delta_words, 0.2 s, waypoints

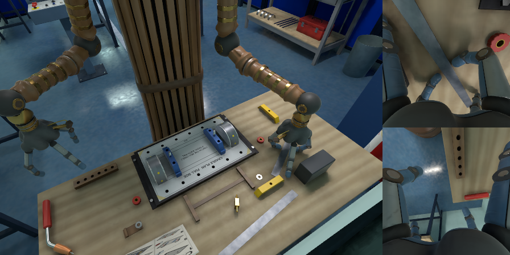R -575 663 464, 0 100 0, -45 0 -89, 149, tips 0 -84 179, 144 0 159, 0 85 179, -146 0 158. L 388 812 558, 0 100 0, -97 0 26, 43, tips 0 32 163, 145 0 158, 0 -31 163, -144 0 159. Base. Camera 813, -5 75 66, 100 6 0

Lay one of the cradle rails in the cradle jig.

R right 0 open 1t500500500i503500498m500500500r501500501 L down 1 near 1 tipaway 0 open 1t500500501i502500499m500500500r498500498 B500500500
